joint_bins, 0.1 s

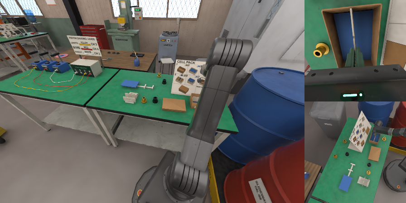R joints -15 43 70 0 68 -101, 628 81 79, 0 0 -100, 90 43 0, 2. Torso joints 405. Base. Camera -102 50 602, 58 44 -68, 60 -80 0

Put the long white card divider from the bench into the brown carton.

128 129 129 128 125 128 0 128 128 128 128
